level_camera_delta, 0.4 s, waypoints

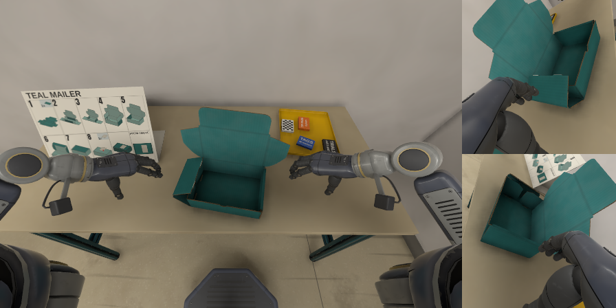R 233 482 268, -9 99 7, -88 -11 46, 93, tips 15 -6 125, 21 101 125, 4 103 125, -13 101 121, -28 101 104. L -262 473 259, 10 99 7, -82 12 -56, 96, tips 15 12 123, 21 -106 124, 4 -106 125, -12 -106 122, -28 -104 102. Base. Head 0 52. Camera 1491, 0 79 62, 100 0 0

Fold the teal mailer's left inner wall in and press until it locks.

R409530525508459493470t500516500i500483500m500481500r500483500l501487505 L500500501t500500500i500500500m500500500r500500500l500500500 B500500500
